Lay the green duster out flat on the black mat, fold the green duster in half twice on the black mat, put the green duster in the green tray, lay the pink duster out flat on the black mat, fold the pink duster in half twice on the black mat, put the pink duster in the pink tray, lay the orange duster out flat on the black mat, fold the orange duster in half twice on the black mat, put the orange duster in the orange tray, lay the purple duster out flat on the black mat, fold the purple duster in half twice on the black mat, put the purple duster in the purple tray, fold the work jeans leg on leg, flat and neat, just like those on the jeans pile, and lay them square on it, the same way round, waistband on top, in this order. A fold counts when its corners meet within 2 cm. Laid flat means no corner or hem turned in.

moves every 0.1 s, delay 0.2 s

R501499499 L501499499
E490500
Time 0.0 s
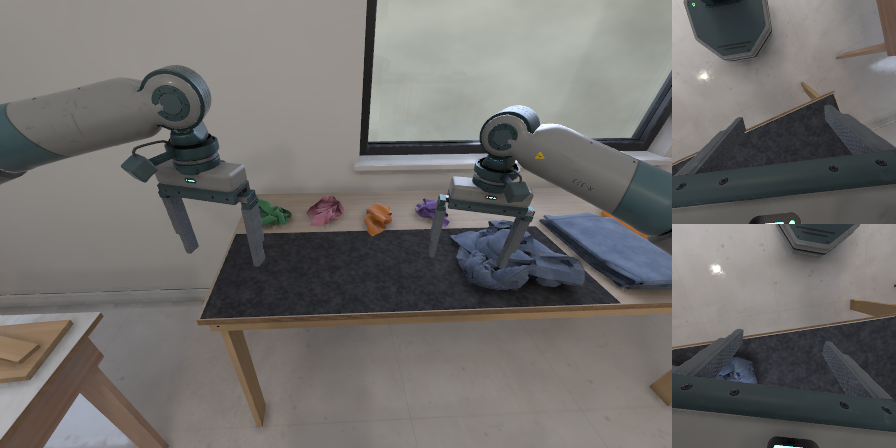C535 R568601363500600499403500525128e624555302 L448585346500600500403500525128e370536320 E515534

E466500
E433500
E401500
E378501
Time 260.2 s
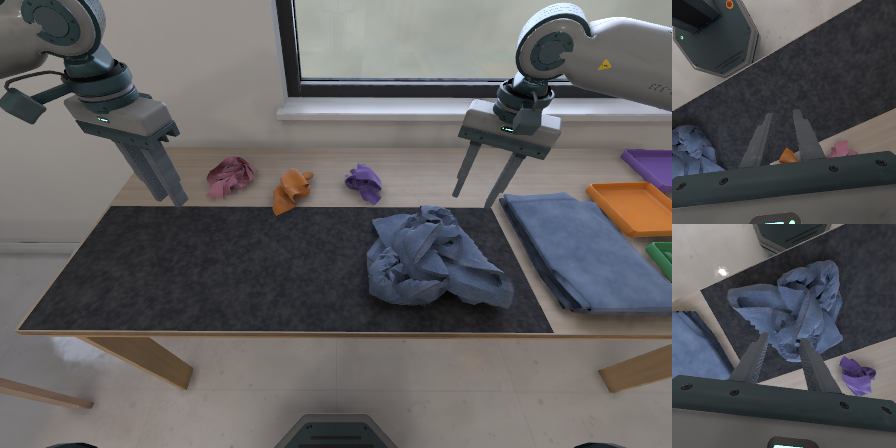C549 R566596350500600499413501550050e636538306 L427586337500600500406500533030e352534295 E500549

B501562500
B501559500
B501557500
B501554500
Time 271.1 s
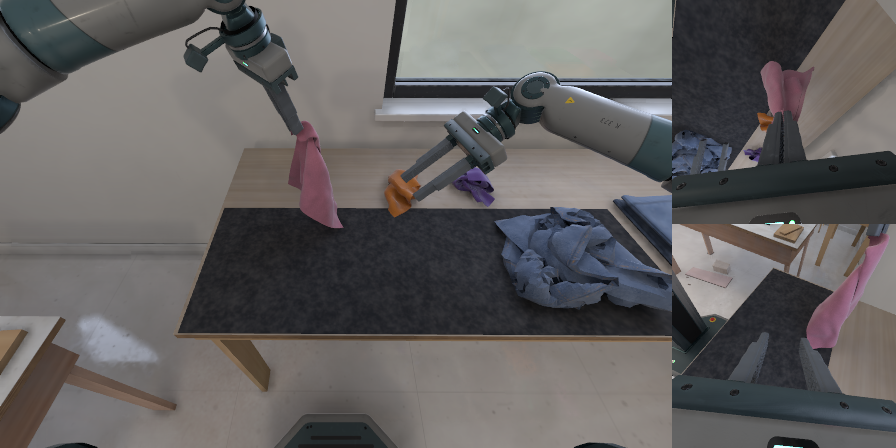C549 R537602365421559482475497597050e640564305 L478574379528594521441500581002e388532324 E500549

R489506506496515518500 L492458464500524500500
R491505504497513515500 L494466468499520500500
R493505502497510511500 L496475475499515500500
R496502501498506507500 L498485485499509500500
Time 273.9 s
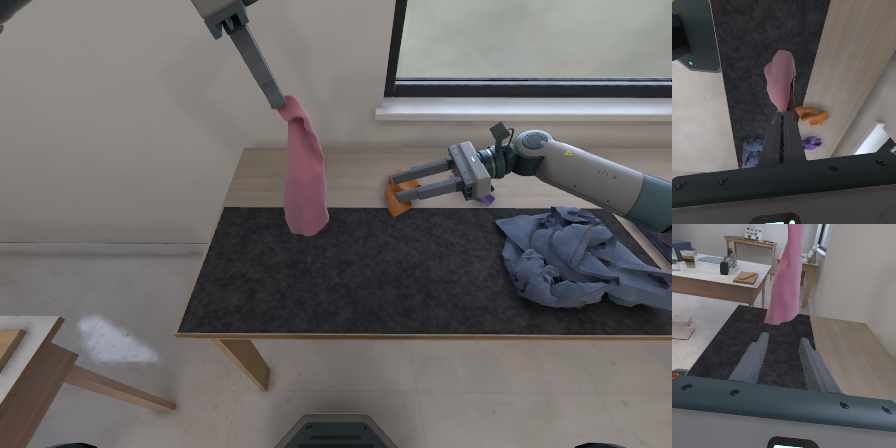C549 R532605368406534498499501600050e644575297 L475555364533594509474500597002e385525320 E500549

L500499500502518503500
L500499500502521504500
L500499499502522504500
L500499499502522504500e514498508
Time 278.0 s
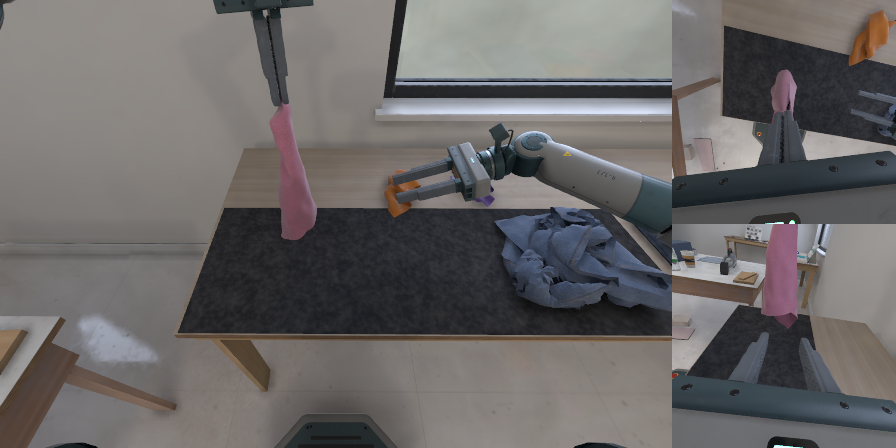C549 R532606368406534498499501600050e643576297 L476556366503600492594500534002e405510325 E500549

R497510494500500480500 L512509495
R497512493500500477500e494467516 L514510495
R498512493501500476500 L515511495
R499512494501500476500 L516511495
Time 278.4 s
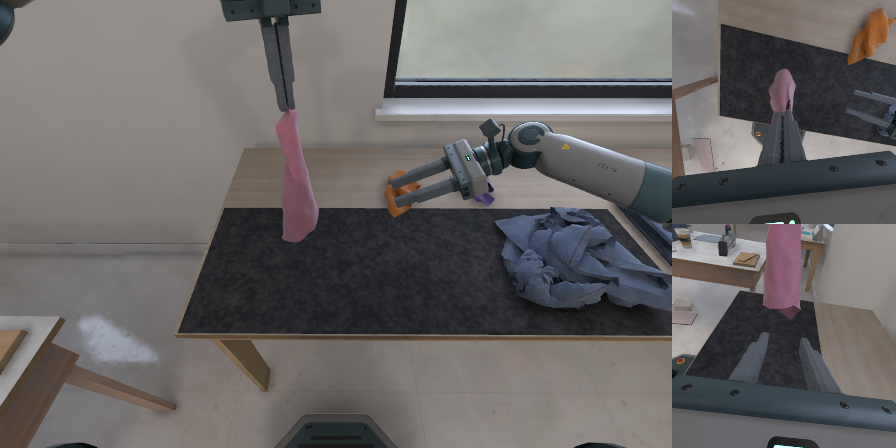C549 R532609366414551498499501600050e643568300 L480559365503600492594500534002e407511326 E500549

R500511494500500476500 L515512494
R501511495500500476500 L515513494
R500510494500500475500 L514514495
R500510494500500475500e478468524 L514514495e507507504
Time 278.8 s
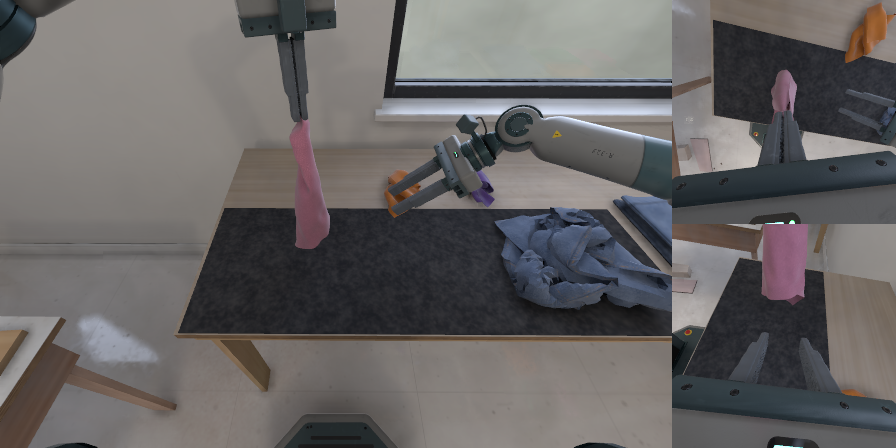C549 R531613365430571498499501600050e640559305 L485563364503600492594500534002e410513328 E500549

R500509493501500476500 L514512494
R500508495501500480500 L512509495
R500505496501500485500 L509506496
R500503498500500490500 L505504497
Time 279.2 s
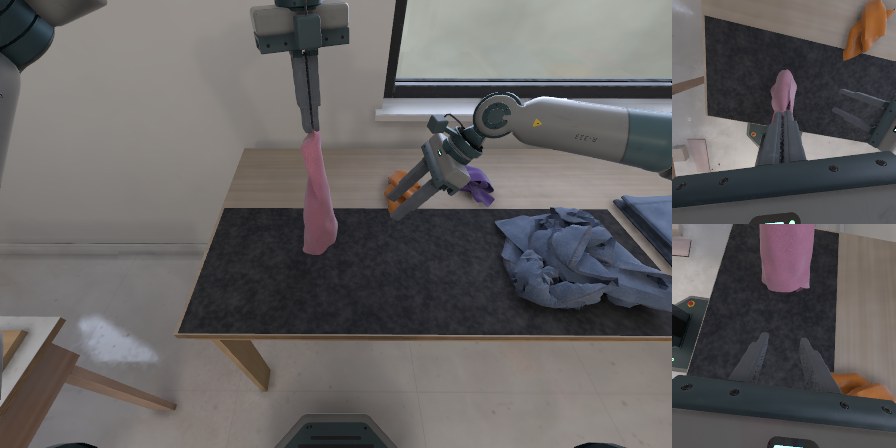C549 R532617363450586499499501600050e634549312 L490567363503600492594500534002e413514329 E500549

hold
hold
hold
hold
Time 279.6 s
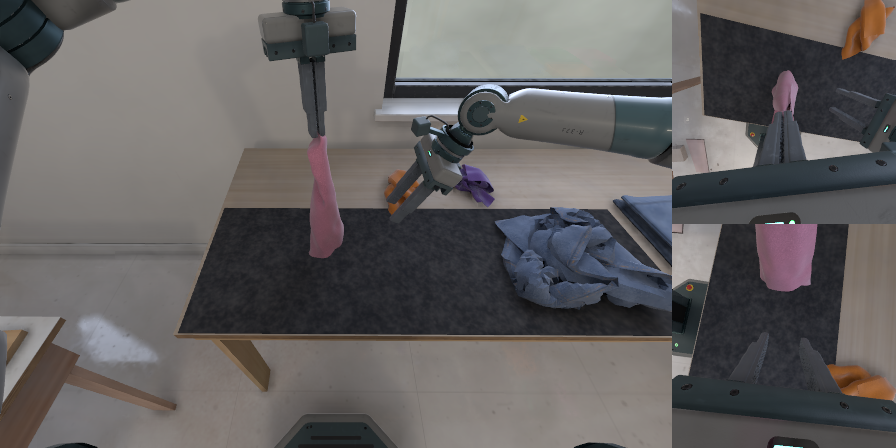C549 R532618363457590499499501600050e631547314 L491568362503600492594500534002e413515329 E500549

R496500499500500499500 L496506499
R492502499500500498500 L493515499
R488505498500500496500 L488524498
R485507498500500495500 L484530497e484517501
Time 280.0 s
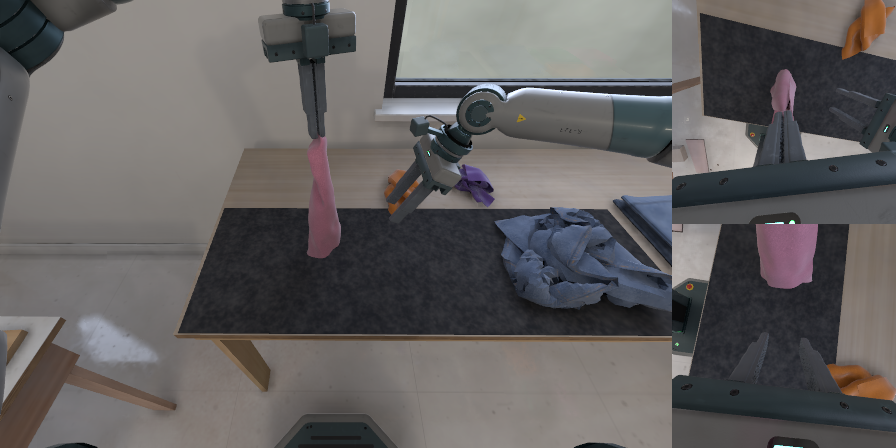C549 R531618363458591499499501600050e629546315 L490570362503600492594500534002e412516330 E500549

R483508498500500494500 L479532496
R482508497501500494500 L476532495
R482508497501500494500 L474531495
R481509497500500494500 L472530496
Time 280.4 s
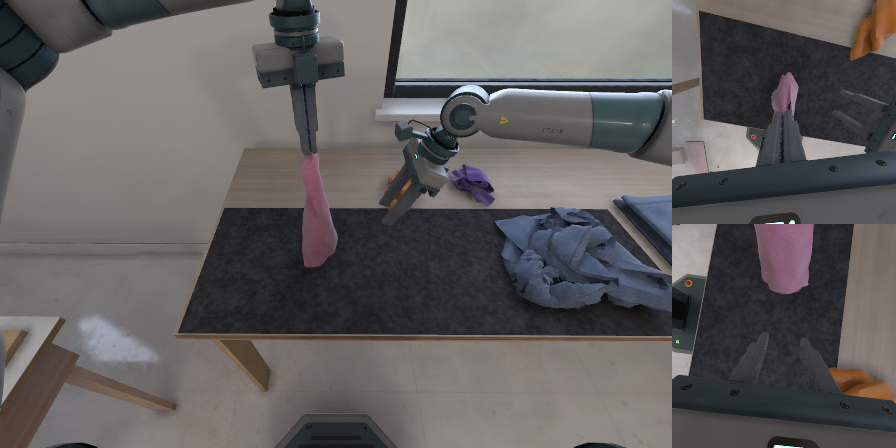C549 R527621362463593499499501600050e624545319 L485580362503600492594500534002e406521329 E500549

R482510497500500494500 L470528497
R481510497500500494500 L468527498e474517493
R482509497500500495500e475496515 L466525498
R483508497500500495500 L465523498
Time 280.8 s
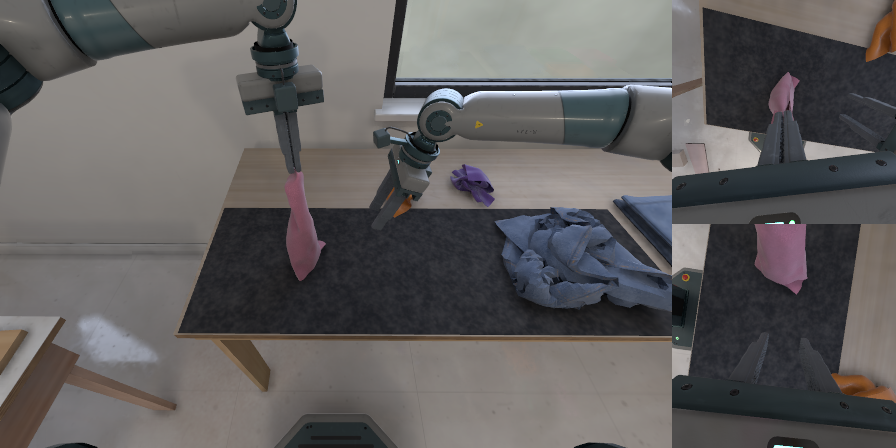C549 R521624361469595499499501600050e617545324 L476589361503600492594500534002e398527328 E500549

R484507497501500494500 L465522499
R483507497501500494500 L465522500500500499500
R483507497501500494500 L467523500500500496500
R483508497500500494500 L468523500500500493500
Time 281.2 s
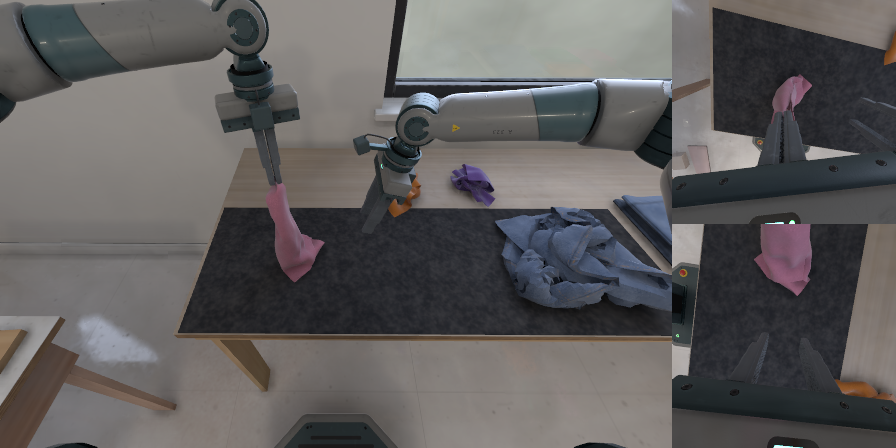C549 R516626361475597499499501600050e609543329 L465596361504600492594499534002e389531324 E500549

R483508497500500494500 L469523500500500491500
R483507497500500494500 L470523500500500490500e465523479
R483508497500500495500 L472522500500500490500
R484508498500500495500 L473522499500500490500
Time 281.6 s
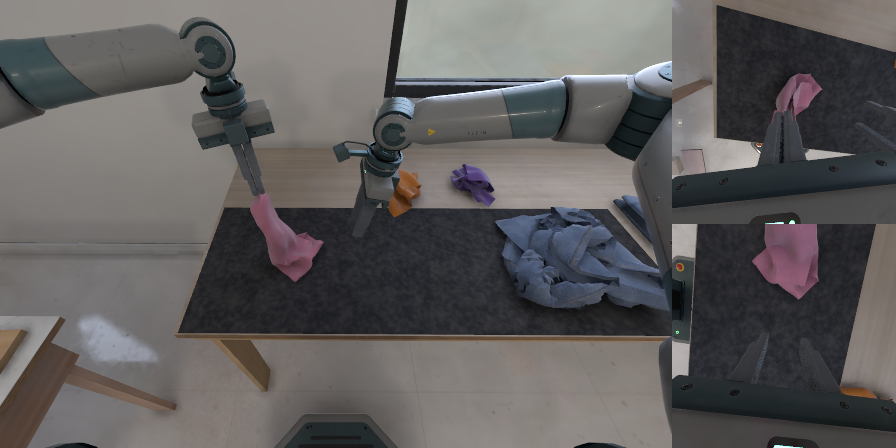C549 R511629360482598499499501600050e601542333 L455604361512599492593491534002e377539318 E500549

R484509498500500494500 L474521499500500490500
R484508498500500494500 L475521499500500490500
R486507497501500495500 L478517499501500491500
R490505497 L483513498501500493500
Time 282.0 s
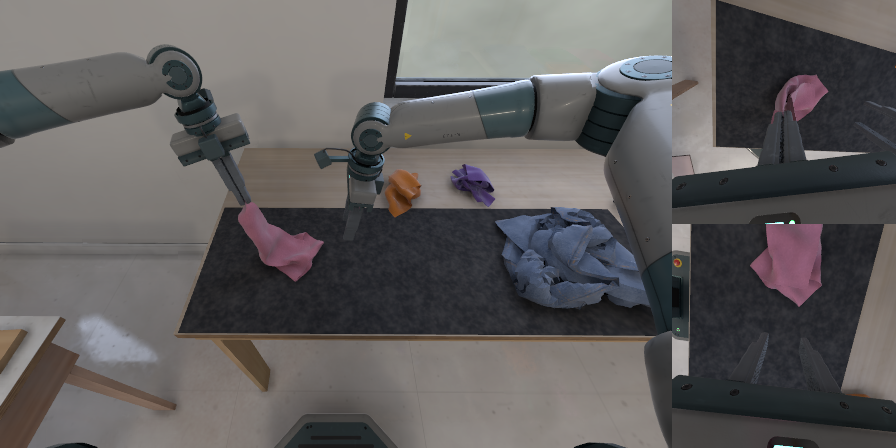C549 R505632360488599499499501600050e592542336 L447611361523597491592481535002e367545310 E500549

R495503498 L490507498
R498501498500500499500 L496503498
hold
hold
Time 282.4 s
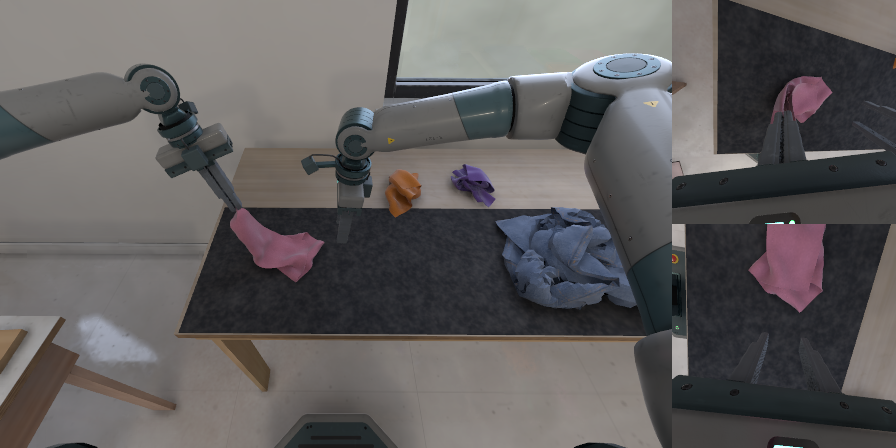C549 R503634359491600500499500600050e588543337 L443615361529595492591475534002e363549306 E500549

hold
hold
R501499499
hold
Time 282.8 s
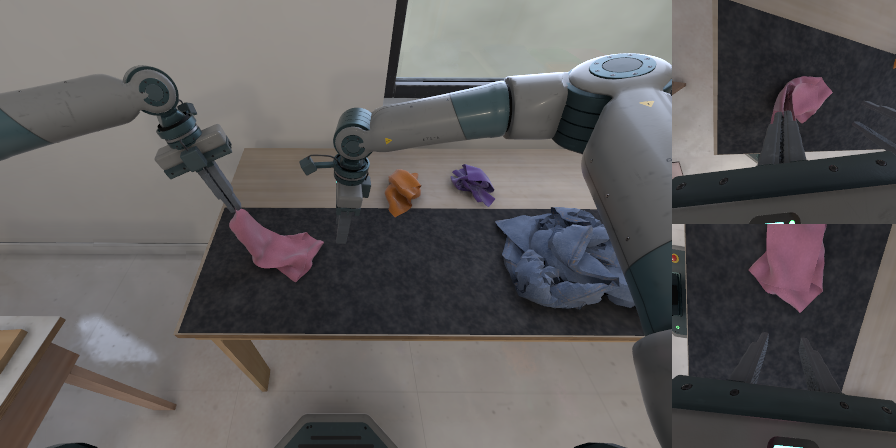C549 R503634359491600499499501600050e587543337 L442615361529595492591475534002e363549306 E500549

hold
hold
hold
R503499499 L503499499
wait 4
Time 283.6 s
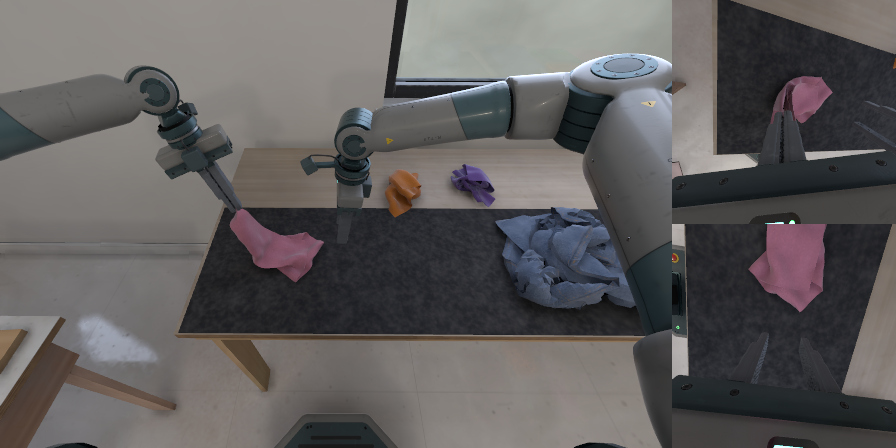C549 R503634359491600499499501600050e588543337 L443615361529595492591475534002e363549306 E500549

R499501500500496500476
R497502500501492500500
R494505501501486499500
R493506502501482499500
R492508502501479499500
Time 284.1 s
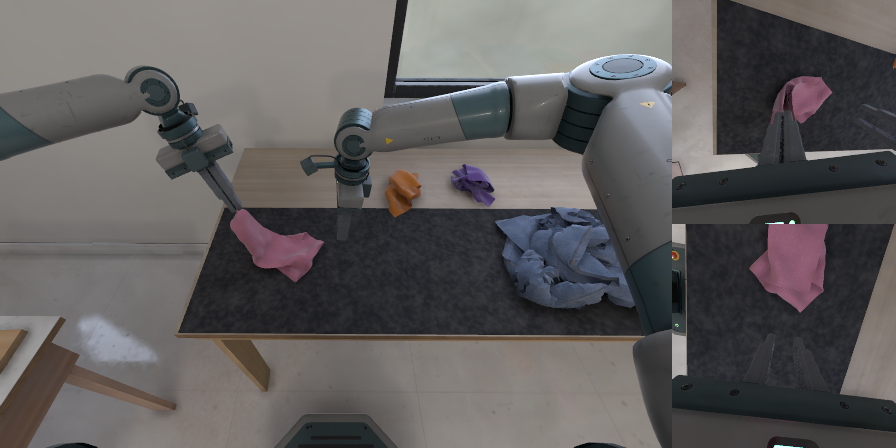C549 R502634360491600499494500600026e587543337 L443615361529595492591475534002e363549306 E500549

R492508502501478499500
R492509502501478499500
R492509503501478498500
R492509502501478498500
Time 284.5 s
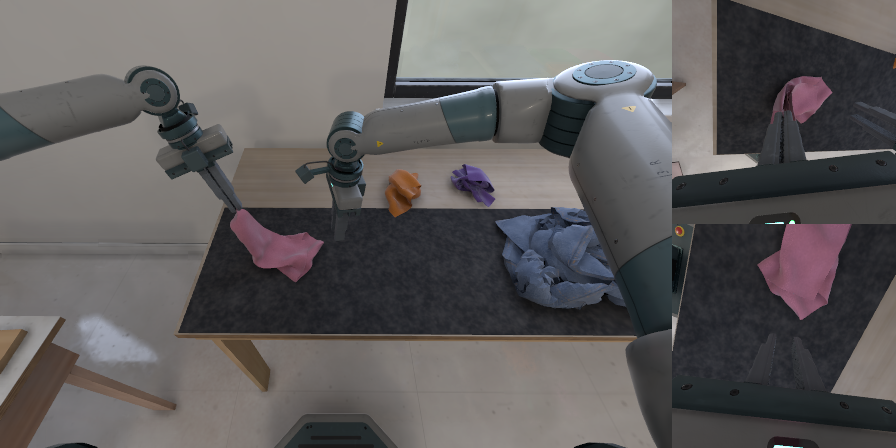C549 R499637360493600498472500596026e583546338 L443615361529595492591475534002e363549306 E500549

R492508501501478498500
R492508502501478499500e484505503
R491508503501478499500
R491508503502478499500
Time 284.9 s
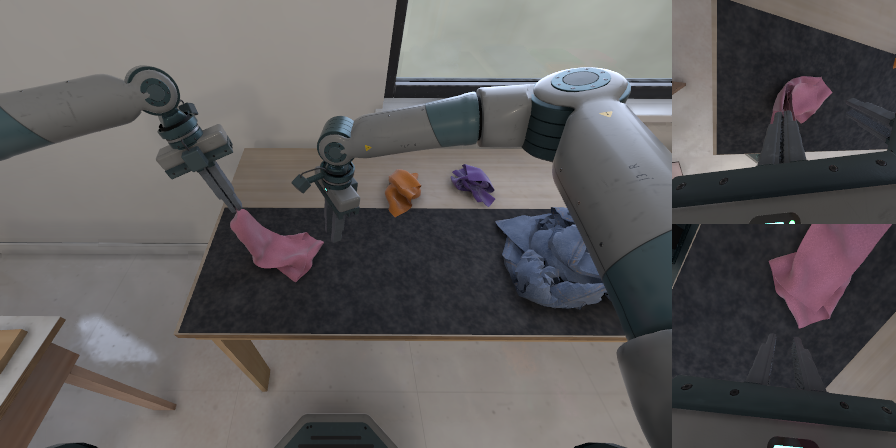C549 R497640361496600498450500587026e578548339 L443615361529595492591475534002e363549306 E500549

R491509502502478499500
R491509501502478499500
R491509502501478498500
R491508502501478498500
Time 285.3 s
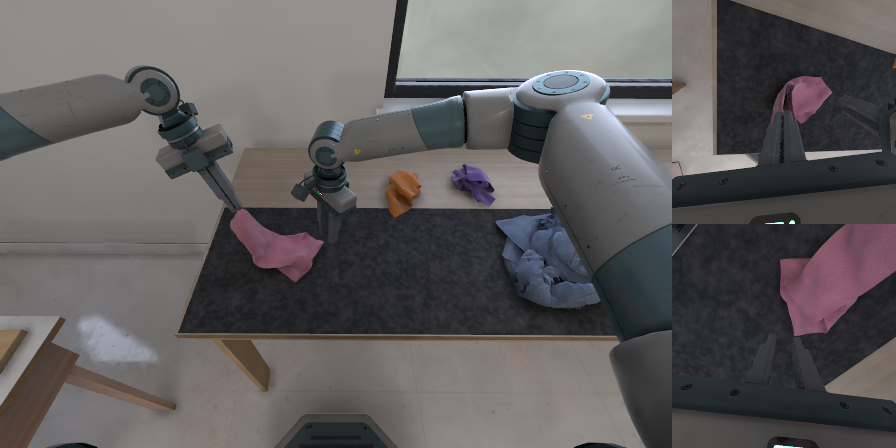C549 R493643362497600498431499572026e573549340 L443615361529595492591475534002e363549306 E500549

R491508502501478498500
R493506501501482499500
R495505500501486499500
hold
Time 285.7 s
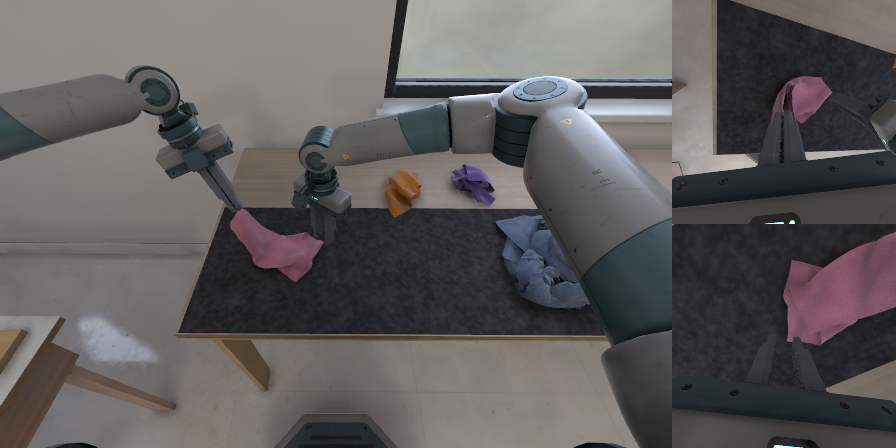C549 R490646363500600499415501553026e569551341 L443615361529595492591475534002e363549306 E500549

R499501499
hold
hold
hold
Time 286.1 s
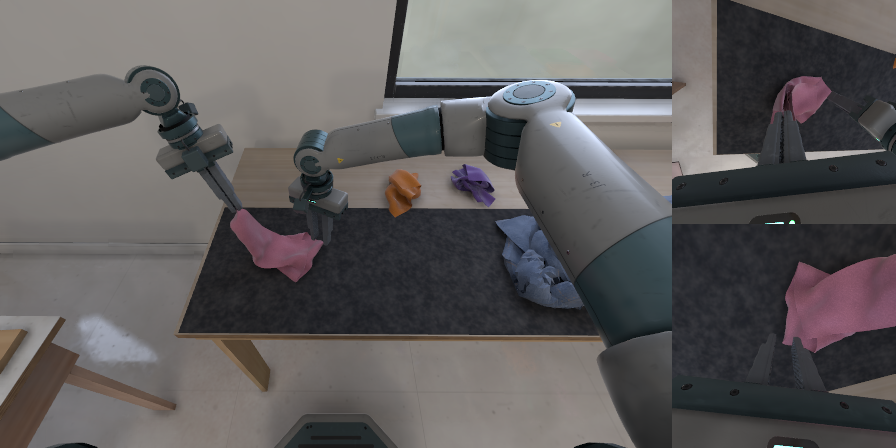C549 R489647363501600499411501545026e567552341 L443615361529595492591475534002e363549306 E500549

R498508500
R497517500
R497525499
R498527499
R499520499
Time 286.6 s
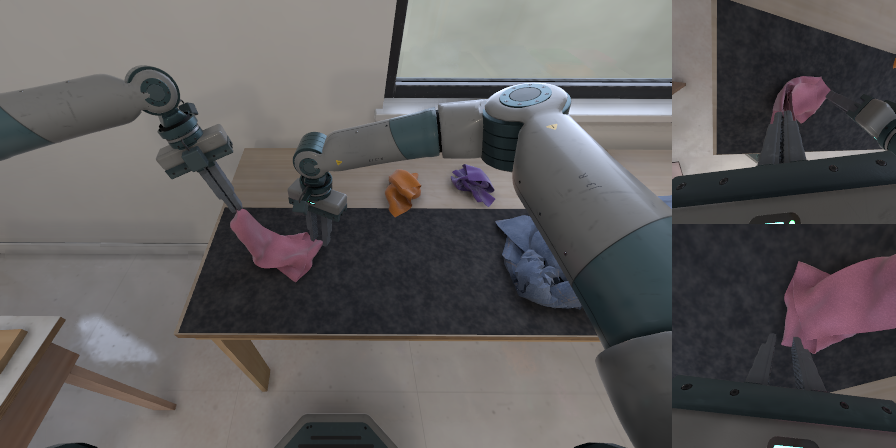C549 R488650363501600499411501545026e566555341 L443615361529595492591475534002e363549306 E500549

R500511499
hold
hold
hold
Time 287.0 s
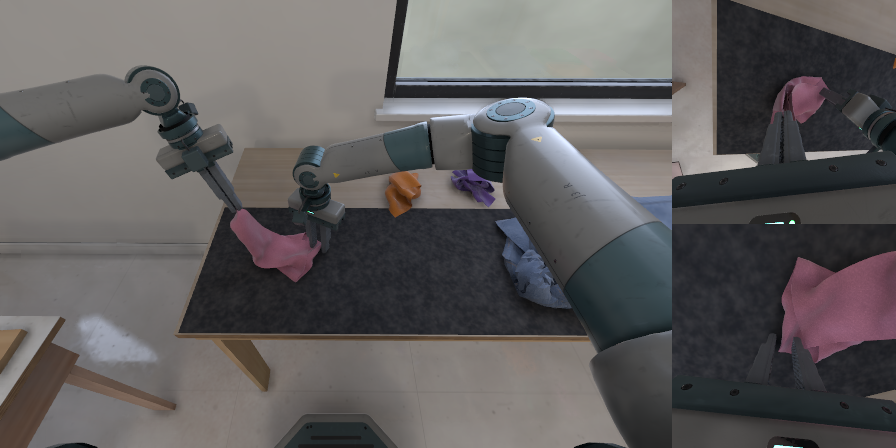C549 R487656363501600499411501545026e565558341 L443615361529595492591475534002e363549306 E500549

hold
R499500499500500500493
R498500500
R497500500500500500493
R496500501
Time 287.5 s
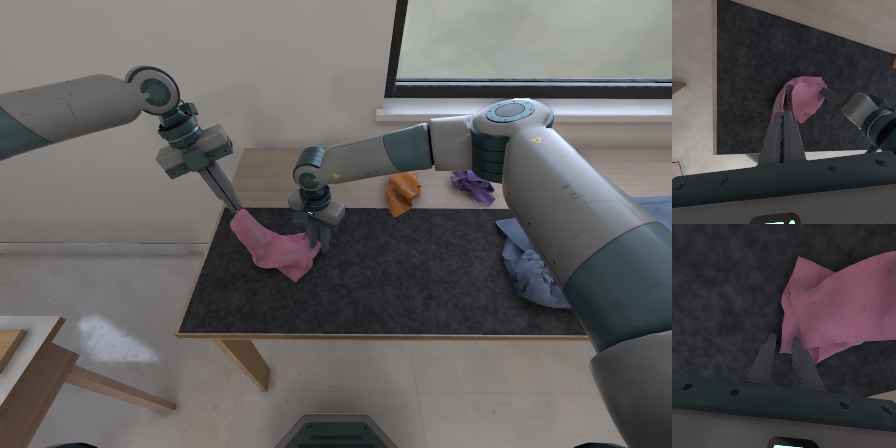C549 R487656363501600499411501545019e564558341 L443615361529595492591475534002e363549306 E500549

R496500501500500500495
R496501502
R497500502500500501497
hold
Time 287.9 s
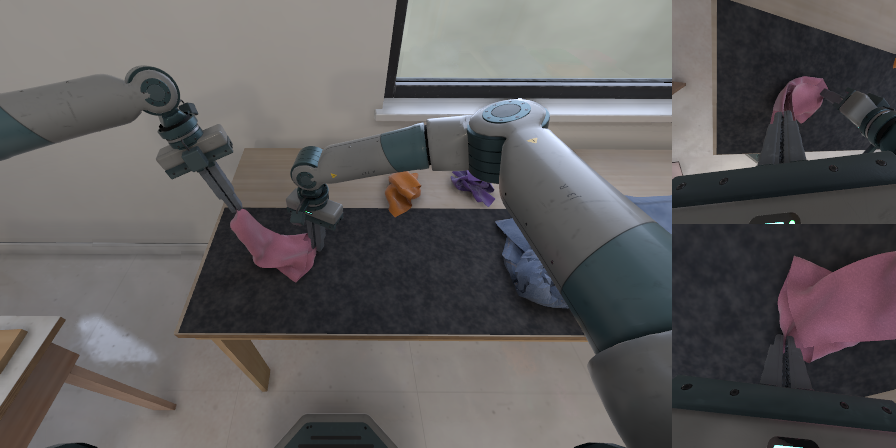C549 R486656364501600499411501545005e563559341 L443615361529595492591475534002e363549306 E500549

hold
hold
R500500500
hold
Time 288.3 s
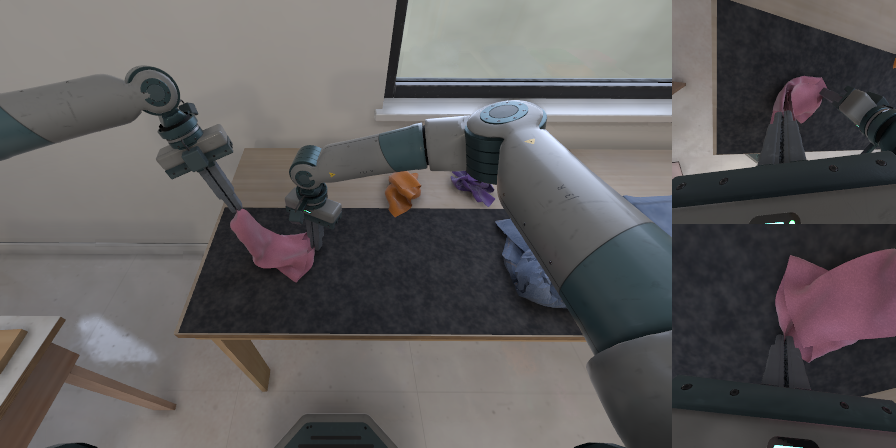C549 R485656365500600499411500545002e563559341 L443615361529595492591475534002e363549306 E500549

hold
R502493499500501500500
R504484498500503500500
R507474497500506500500
R509466496500509500500
R510461495500510500500
R510458496500510500500e512472499
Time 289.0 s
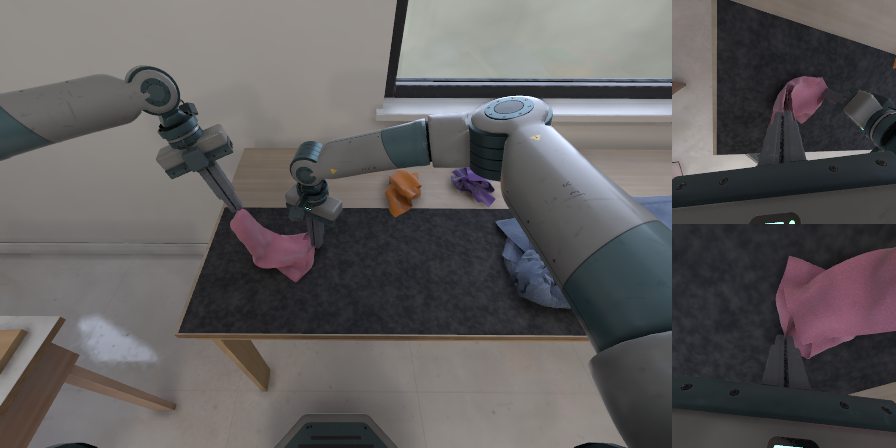C549 R486652364500600499413500549002e565555341 L443615361529595492591475534002e363549306 E500549

R510458495500510500500
R509460495500510500500
R507466496499509500500
R506474496
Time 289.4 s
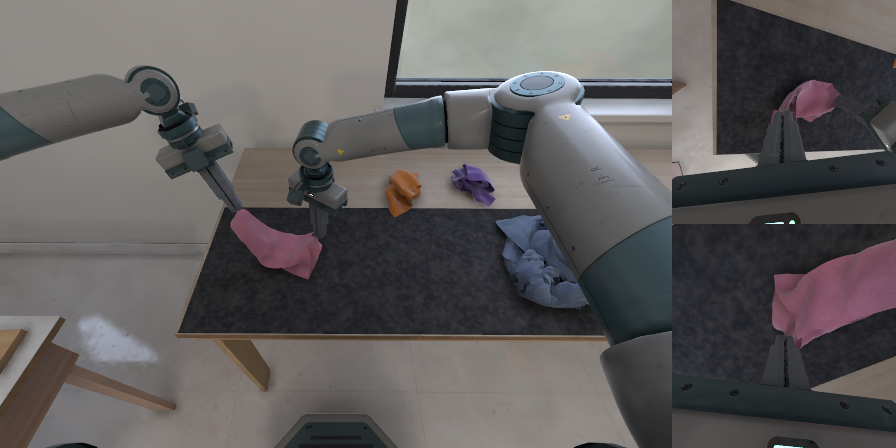C549 R489639363500600500419500558002e570546340 L443615361529595492591475534002e363549306 E500549

R504484498499504499500
hold
R501496499
hold
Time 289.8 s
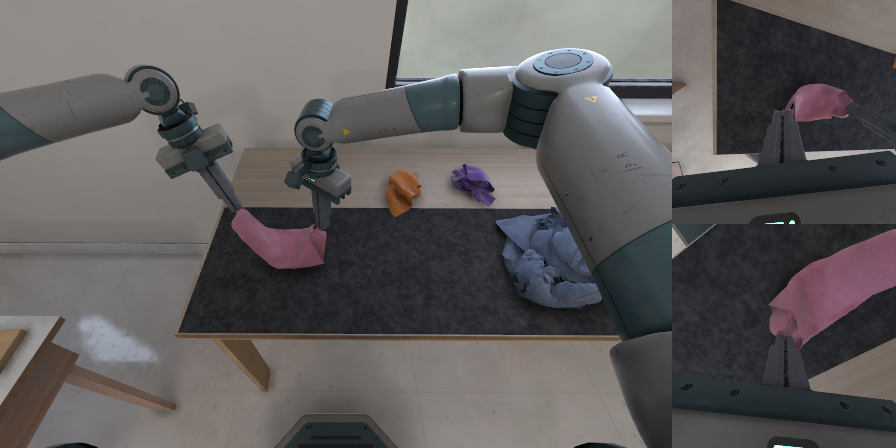C549 R491631363500600499423501563002e571542340 L443615361529595492591475534002e363549306 E500549

hold
hold
L501498499500500500540
L501499499500500500540
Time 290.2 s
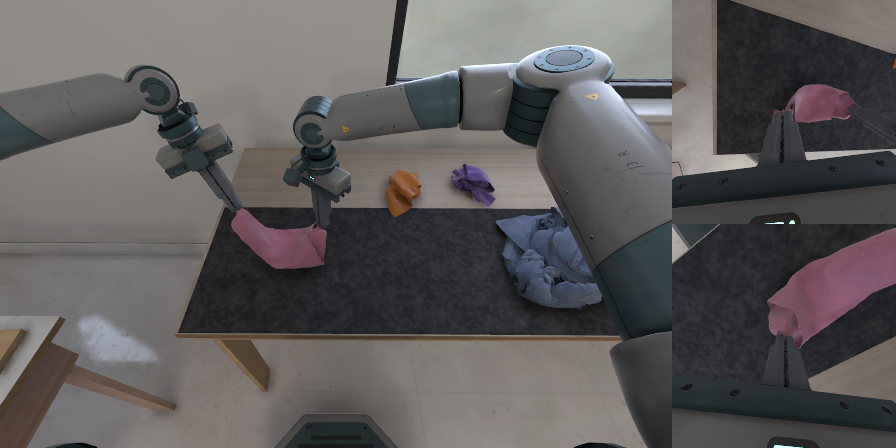C549 R491631363501600499423501564002e571541340 L443615361529595492591475534002e363549306 E500549

L501499499500500500540
hold
hold
hold
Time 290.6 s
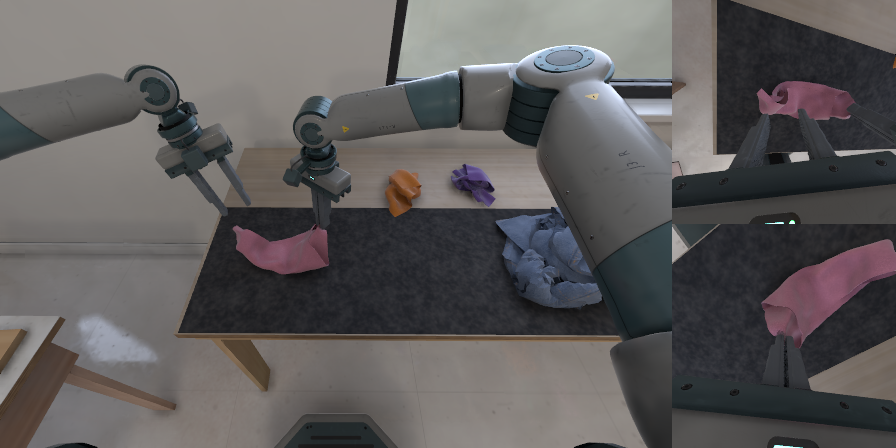C549 R491631363501600499423501564002e571541340 L443615361529595492591475534045e363549306 E500549

R503492498501503500500 L497497499498496501500
R506483498501505500500 L492496499495492502500
R509472497501509499500e506492499 L487493498492487503500e501493500
R512465497501511499500e508477496 L485492497490483504500
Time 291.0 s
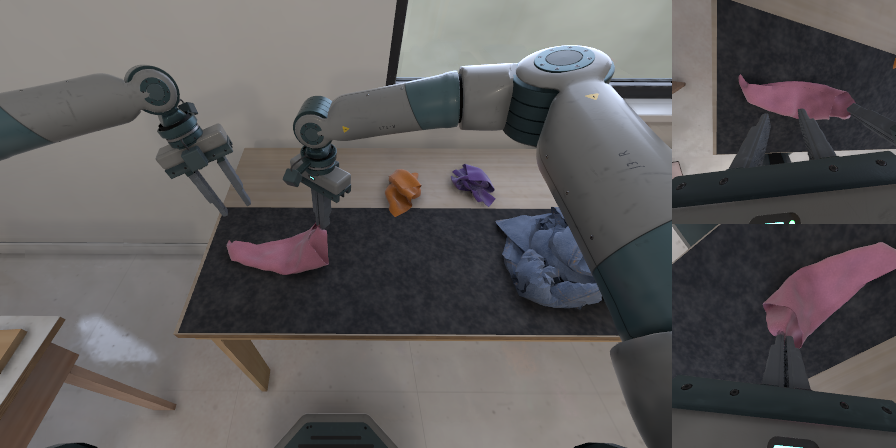C549 R491630363501600499424501565002e571540340 L442615361529595492590476536045e363549306 E500549

R513460497501513498500 L485491495489481504500
R515456498501513498500 L486491495489480504500
R514456498501513498500 L487491494488480504500
R513457498501514498500 L490491495488480504500
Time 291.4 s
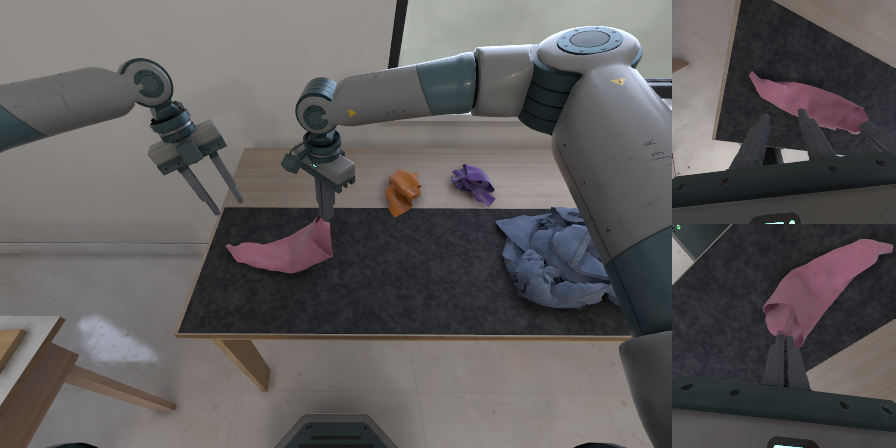C549 R494619362502600501432501573002e575532338 L438613360527595487583484554045e362547305 E500549

R512457498501514498500 L494492495488480503500
R512457498501514498500 L498493496489481500500
R511456498501513498500 L502493496490483494500
R511456498501513498500 L505493497491485488500e492509492
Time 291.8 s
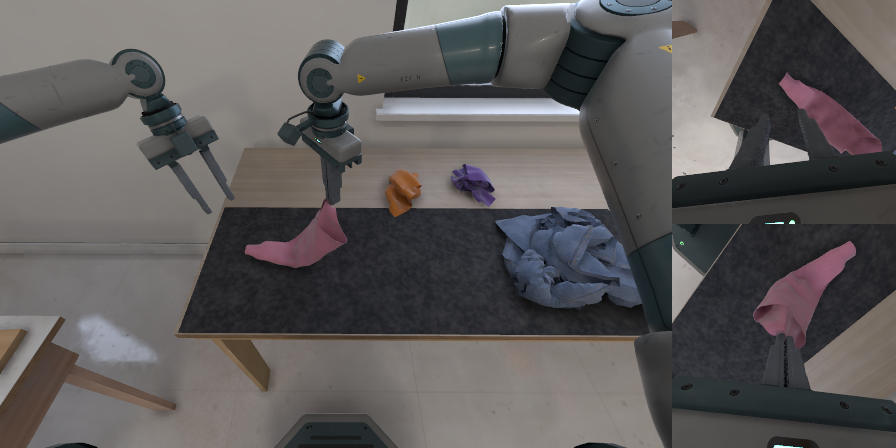C549 R498606362504600501444501583002e577523336 L434610359528594480569495572045e362546305 E500549

R511456498501513498500 L508493497492486483500
R512456497501514498500 L510494497493487481500
R513458496501513498500 L512494497493487481500
R514459497501513498500 L513493498493487481500
